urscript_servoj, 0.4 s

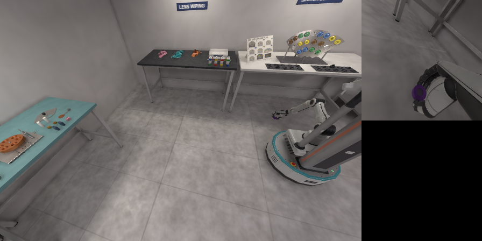R joints 8 73 75 72 32 -129, 740 25 73, 0 0 -100, 76 65 0, 43, tips 21 34 176, 34 99 179, 9 97 178, -14 61 79, -31 59 72. Torso joints 10. Base. Camera -1000 1161 1618, 65 20 -73, 23 -97 -6
servoj([0.1323, 1.2805, 1.3112, 1.2652, 0.5511, -2.2588])
rq_move(175)
set_thumb([0.021, 0.034, 0.176])
set_index([0.034, 0.099, 0.179])
set_middle([0.009, 0.097, 0.178])
set_ring([-0.014, 0.061, 0.079])
set_little([-0.031, 0.059, 0.072])
set_torso([0.010])
set_base([0.000, 0.000, 0.0000])

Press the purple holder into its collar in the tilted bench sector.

servoj([0.1443, 1.0366, 1.5838, 1.2918, 0.5631, -2.3199])
rq_move(203)
set_thumb([0.023, 0.052, 0.172])
set_index([0.032, 0.087, 0.176])
set_middle([0.009, 0.089, 0.175])
set_ring([-0.015, 0.061, 0.079])
